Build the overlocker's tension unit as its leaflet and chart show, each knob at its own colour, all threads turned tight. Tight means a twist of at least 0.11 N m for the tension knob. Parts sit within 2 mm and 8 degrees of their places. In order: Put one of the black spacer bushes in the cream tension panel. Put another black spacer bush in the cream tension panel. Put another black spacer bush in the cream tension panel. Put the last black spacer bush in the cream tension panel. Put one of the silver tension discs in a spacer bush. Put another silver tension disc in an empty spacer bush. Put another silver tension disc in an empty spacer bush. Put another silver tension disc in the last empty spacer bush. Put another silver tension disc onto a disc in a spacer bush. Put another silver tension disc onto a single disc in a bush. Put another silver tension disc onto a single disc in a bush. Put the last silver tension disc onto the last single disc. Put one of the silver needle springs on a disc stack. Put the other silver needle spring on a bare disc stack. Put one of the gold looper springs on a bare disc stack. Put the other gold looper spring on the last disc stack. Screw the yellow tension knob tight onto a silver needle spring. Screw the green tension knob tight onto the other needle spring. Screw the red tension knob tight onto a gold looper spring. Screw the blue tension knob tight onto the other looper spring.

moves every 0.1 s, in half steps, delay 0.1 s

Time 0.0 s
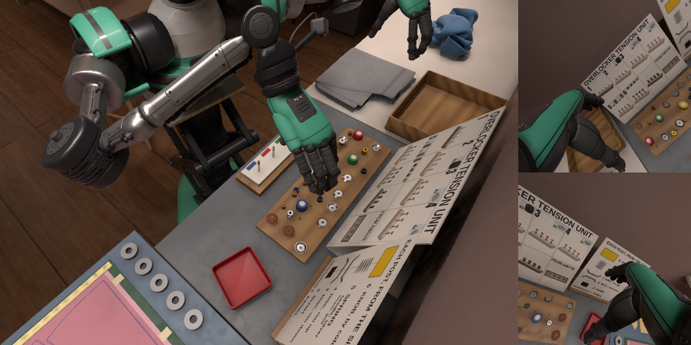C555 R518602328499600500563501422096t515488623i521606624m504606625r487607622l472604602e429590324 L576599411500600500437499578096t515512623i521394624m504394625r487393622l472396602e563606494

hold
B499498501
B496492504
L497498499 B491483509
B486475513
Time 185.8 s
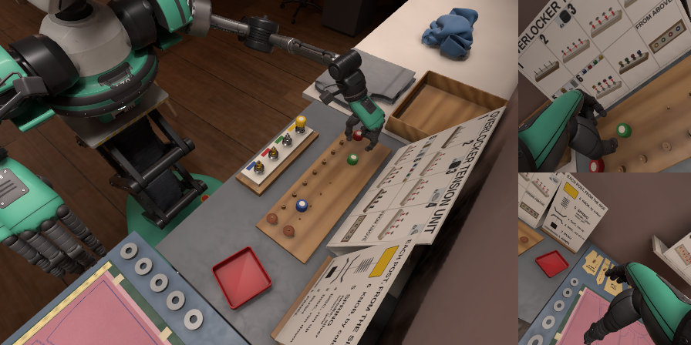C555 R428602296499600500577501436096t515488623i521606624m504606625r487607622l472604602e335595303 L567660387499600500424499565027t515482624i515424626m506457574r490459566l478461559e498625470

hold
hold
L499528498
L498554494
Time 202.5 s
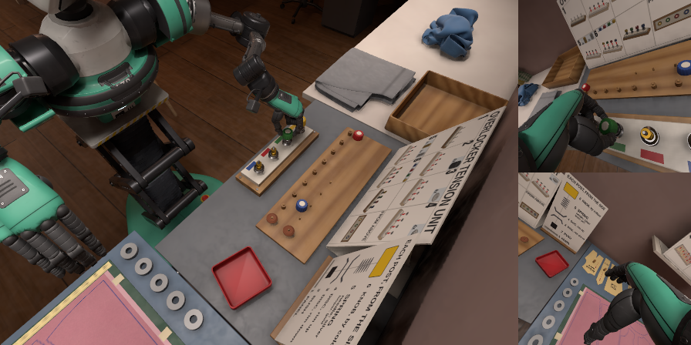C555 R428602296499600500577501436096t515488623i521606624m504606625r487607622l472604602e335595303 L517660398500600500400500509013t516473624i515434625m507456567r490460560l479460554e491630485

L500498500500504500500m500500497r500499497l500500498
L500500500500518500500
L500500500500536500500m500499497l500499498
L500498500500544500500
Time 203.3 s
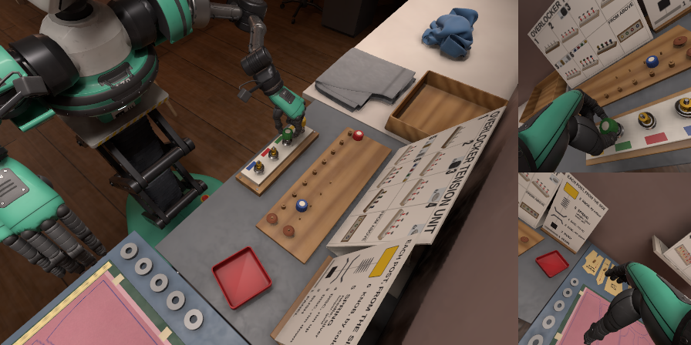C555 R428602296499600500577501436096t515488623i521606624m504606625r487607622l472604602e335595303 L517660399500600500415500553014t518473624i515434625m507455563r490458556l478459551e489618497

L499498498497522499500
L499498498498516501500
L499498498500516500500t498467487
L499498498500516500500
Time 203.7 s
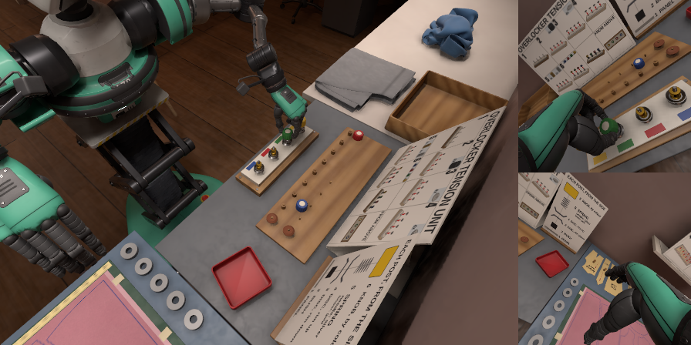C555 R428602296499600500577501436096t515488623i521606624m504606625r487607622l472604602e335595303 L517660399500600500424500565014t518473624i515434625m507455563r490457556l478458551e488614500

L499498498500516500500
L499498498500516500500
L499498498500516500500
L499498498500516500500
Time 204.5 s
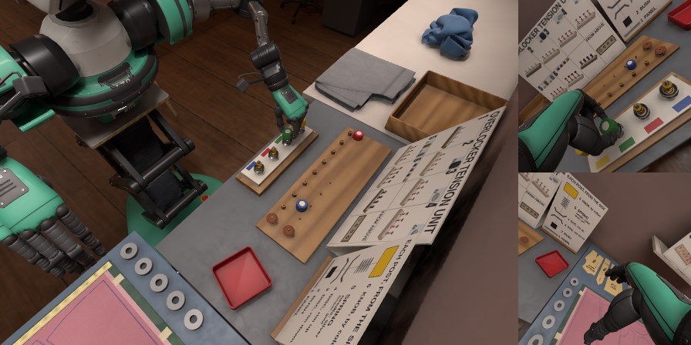C555 R428602296499600500577501436096t515488623i521606624m504606625r487607622l472604602e335595303 L517660399500600500430500571014t517473624i515434625m507455563r490457556l478458551e488612501

hold
Lt498478493i504523492
Lt499495499i501506499
Lt500501500i500499500
Lt500501500i500499500
L500496500t499501500i500498500
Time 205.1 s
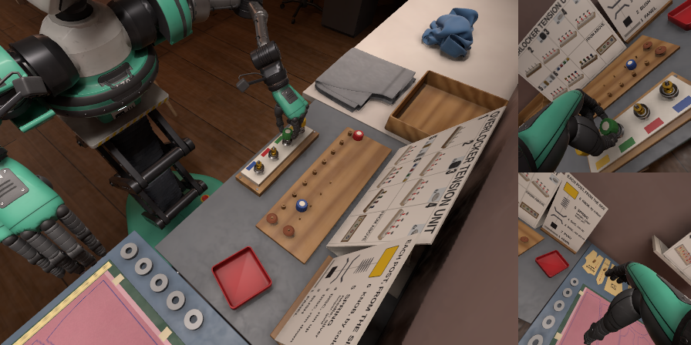C555 R428602296499600500577501436096t515488623i521606624m504606625r487607622l472604602e335595303 L517660398500600500430500572018t518476625i514432626m507455563r490457556l478458551e488612501

L500492500t499502500i500498500
L507478501500502500500t499506500i500494500m500501503r500501502l500501501
L519466503500506500500t498507500i500494500m500501506r501504503l501502505
L545468510500510500500t498504500r500501505l500501503
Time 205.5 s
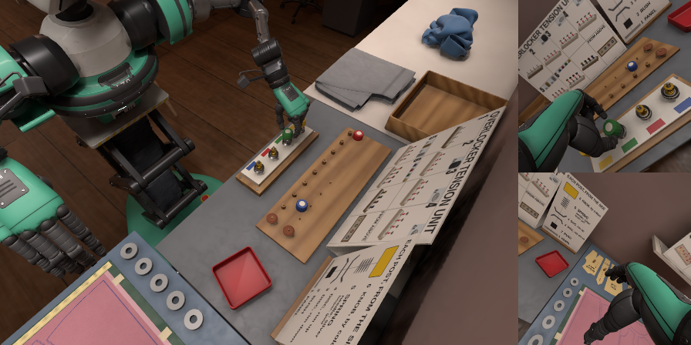C555 R428602296499600500577501436096t515488623i521606624m504606625r487607622l472604602e335595303 L520655399500600500433500574026t516482625i515426626m507456567r490459558l478460554e488610501

L571478516500514500500m499500506r500501503l501502505
L587492519500518500500m499500506r500499505l501501504
L593502521500520500500
L594510520500520500500r500499503l500500502
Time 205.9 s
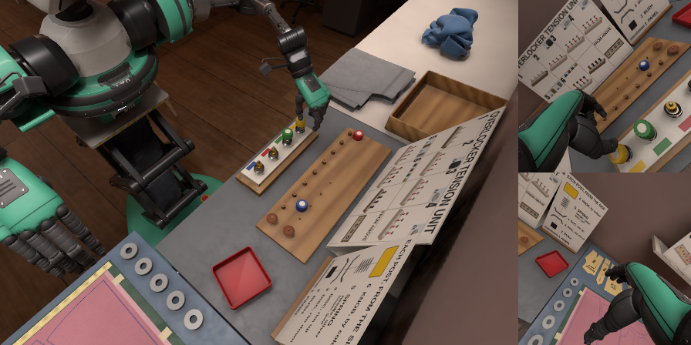C555 R428602296499600500577501436096t515488623i521606624m504606625r487607622l472604602e335595303 L536653402500600500441499581027t515482625i515425626m506456573r490459563l479461558e489611500

L594512520499518498500m500500501r500500502l500500502
L592514519499518498500
L590516520499518498500r500501501
L593516521499520498500m500500501r500501501
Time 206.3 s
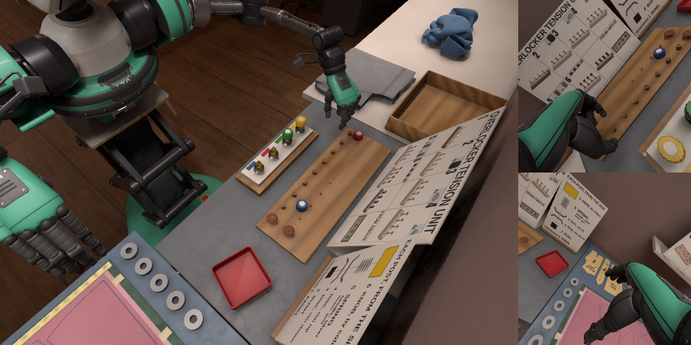C555 R428602296499600500577501436096t515488623i521606624m504606625r487607622l472604602e335595303 L556656406500600500453500588027t515482625i515424626m506456574r490459565l479461560e492618492

L591516522502518499500
L578514516502516499500
L561512512501514497500
L541508510501508497500
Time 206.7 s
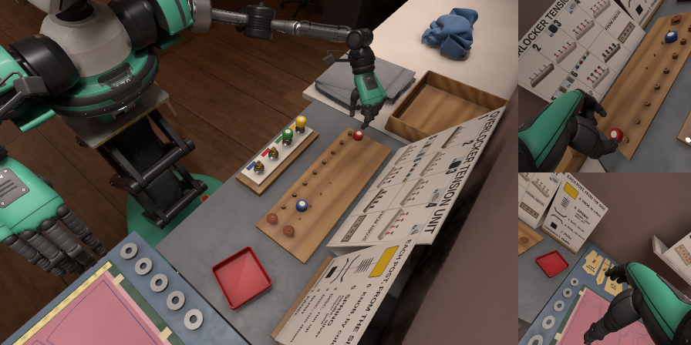C555 R428602296499600500577501436096t515488623i521606624m504606625r487607622l472604602e335595303 L573660410499600500465500594027t515482625i515424626m506456574r490460566l479461560e498621478

L523504508501504497500
L510500504
hold
hold
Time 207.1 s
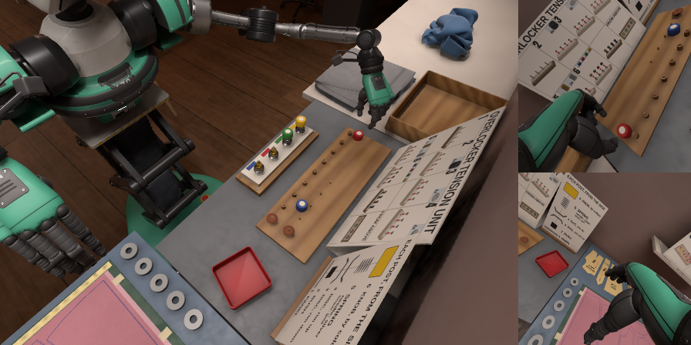C555 R428602296499600500577501436096t515488623i521606624m504606625r487607622l472604602e335595303 L576660411500600500467500594027t515482625i515424626m506456574r490460566l479461560e499621475

hold
L497526499
L495552498498500501500
L493564499
L497558497
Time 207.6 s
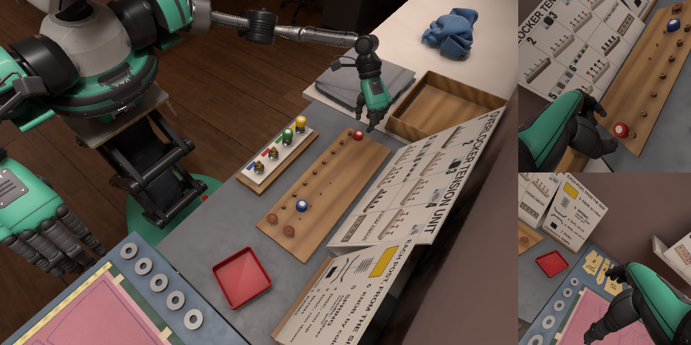C555 R428602296499600501577501436096t515488623i521606624m504606625r487607622l472604602e335595303 L575667411500600500467500594027t515482625i515424626m506456574r490460566l479461560e497624475

L497542499
L498524501
L500508500
L500502500
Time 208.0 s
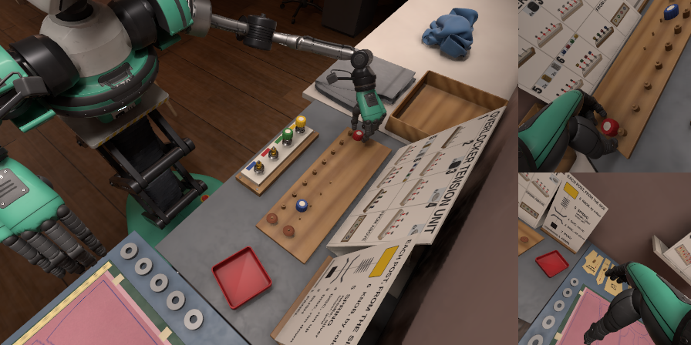C555 R428602296499600500577501436096t515488623i521606624m504606625r487607622l472604602e335595303 L575675410500600500467500594027t515482625i515424626m506456574r490460566l479461560e497626475

hold
Lt500496500i501504500
Lt500494500i501507500
Lt500494500i500506500
Lt500495500i500506500
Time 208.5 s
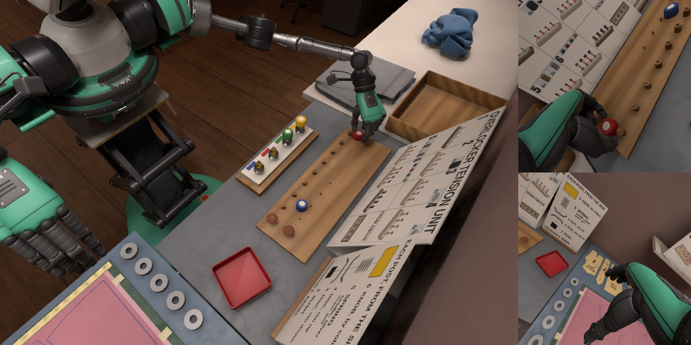C555 R428602296499600500577501436096t515488623i521606624m504606625r487607622l472604602e335595303 L575675410500600500467500594020t515478625i516429626m506456574r490460566l479461560e497626475

Lt500495500i500506500
Lt500495500i500507500
Lt500496499i500505499l500500499
Lt500490497i501510497m500500497r500500498l500500498
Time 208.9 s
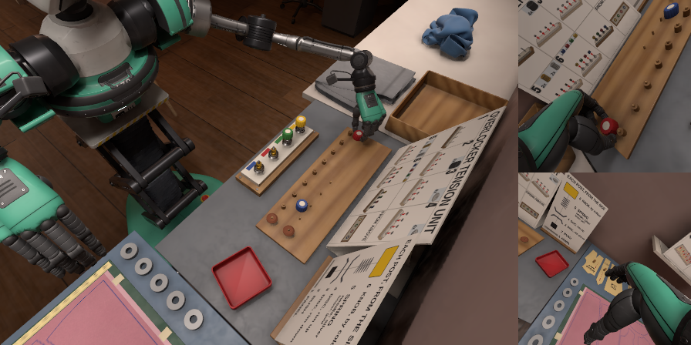C555 R428602296499600500577501436096t515488623i521606624m504606625r487607622l472604602e335595303 L575675410500600500467500594016t515475625i515433627m506456574r490460566l479461560e497626475

Lt501485495i502515495r500500497l501500497
Lt501484496m500500497r500500497
Lt501483496i502515496m500500497r500500497l501499497
Lm500500497r500500497
